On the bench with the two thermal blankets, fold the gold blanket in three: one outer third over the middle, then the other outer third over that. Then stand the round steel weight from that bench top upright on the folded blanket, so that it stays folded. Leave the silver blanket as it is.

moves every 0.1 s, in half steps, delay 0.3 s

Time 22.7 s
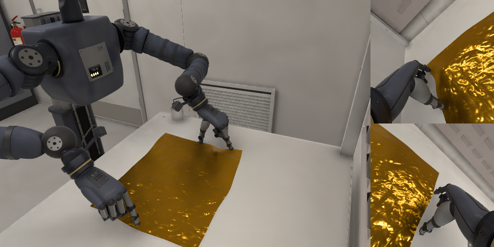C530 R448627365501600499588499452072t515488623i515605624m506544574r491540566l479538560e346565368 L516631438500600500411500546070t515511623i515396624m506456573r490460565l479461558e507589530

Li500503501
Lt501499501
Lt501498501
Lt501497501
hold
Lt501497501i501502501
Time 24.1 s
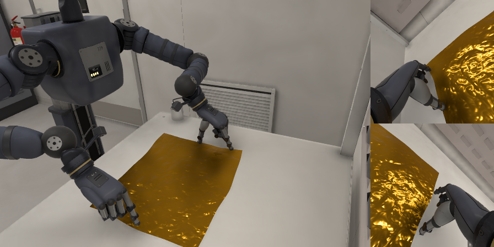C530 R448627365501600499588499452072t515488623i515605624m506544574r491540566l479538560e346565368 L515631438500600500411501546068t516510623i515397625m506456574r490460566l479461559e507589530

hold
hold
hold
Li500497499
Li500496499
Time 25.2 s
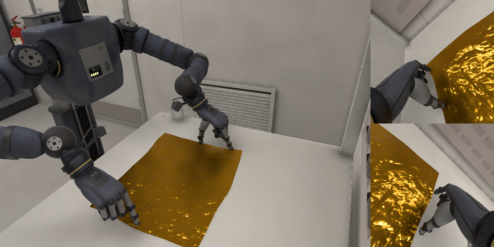C530 R448627365501600499588499452072t515488623i515605624m506544574r491540566l479538560e346565368 L515631438500600500411500546065t516507624i515397624m506456574r490460566l479461559e507589530

Li500501500
Li501500500
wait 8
Li499500500
hold
hold
Li500501500
hold
hold
Li501500500
hold
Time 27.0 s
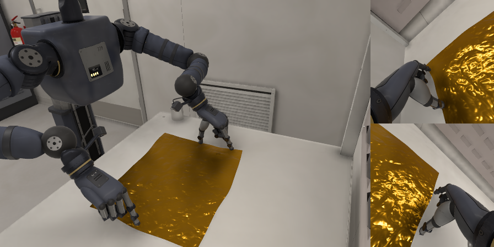C530 R448627365501600499588499452072t515488623i515605624m506544574r491540566l479538560e346565368 L515631438500600500411500546065t516507624i515397624m506456574r490460566l479461559e507589530

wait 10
L497492502t499498500
L494484505499502498500t499494502i500507501
L488486507499504498500t500488502i500513503m500500499r500500499
L481492508499506498500t501481502i500520503m500500497r500500497l500500498
L478498507500506500500t500499499i499504500m500500501r499500500l500500501
L479498506502506499500t500503498r500500501
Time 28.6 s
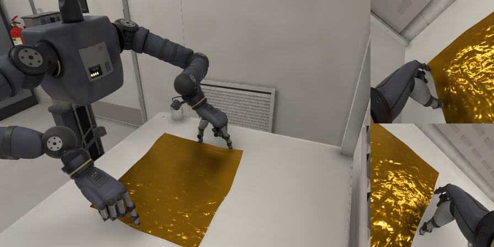C530 R448627365501600499588499452072t515488623i515605624m506544574r491540566l479538560e346565368 L514629439501600499411501547059t515503625i516401625m506456574r490460566l479461559e508588531

L487500506t500505498i500495498m500500502
Lt500495500i500503500l501500500
Lt500480500i501519500m500500497r500500497l501500498
Lt500501500i500500499m500500499r499500500l500501500
Li500494499m500500501r500500501
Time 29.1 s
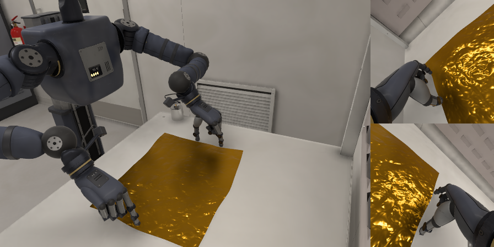C530 R448627365501600499588499452072t515488623i515605624m506544574r491540566l479538560e346565368 L510628440501600500414501550049t515497624i515409626m506457575r490460566l478461560e507589532

Ll500500501
Lm500500501
hold
hold
hold
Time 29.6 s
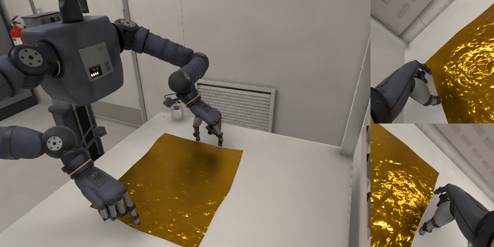C530 R448627365501600499588499452072t515488623i515605624m506544574r491540566l479538560e346565368 L510628441501600500414501550048t515496624i515410625m506457575r490460566l479461560e507589532

hold
L500506500498500501500
L502514499
L502518499
L500514500
L498512501
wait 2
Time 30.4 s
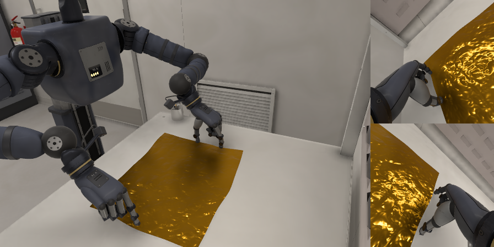C530 R448627365501600499588499452072t515488623i515605624m506544574r491540566l479538560e346565368 L510631440501600499414501550049t515497624i515410625m506457575r490460566l479461560e507590532

L500510503
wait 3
Lt500496501i500504501
Lt500493501i500506501m500500499r500500499l500500499
Lt501489500i501510500m500500497r500500497l500500497
L501510502t501489500l501500497
L501510502t501490500i501507500m500500497r500500497
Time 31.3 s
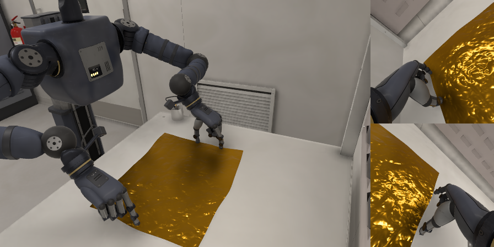C530 R448627365501600499588499452072t515488623i515605624m506544574r491540566l479538560e346565368 L510631440500600499414501550048t515497624i515410626m506457575r490460566l479461560e507590532

L500508500t501491500i500506500m500500497r500500497l501499497
Lm500500497l500500498
Lt501496500i500502500m500500499r500500499l500500499
L500508503t500501500i499498500m500500503r500500502l500500502
Lt500504500i499496500m500500505r500501503l500500502
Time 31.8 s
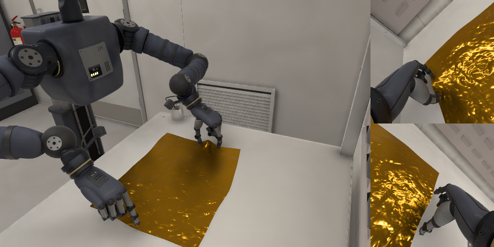C530 R448627365501600499588499452072t515488623i515605624m506544574r491540566l479538560e346565368 L510630440501600499414501550033t515486624i516421626m506456570r490460562l479460555e507590532

Lt500505500i499496500r500500502
Lt500505500i500496500r500500502l500500502
Lt500505500m500500501
Lr500500502l500500502
Lt500501501i500501500
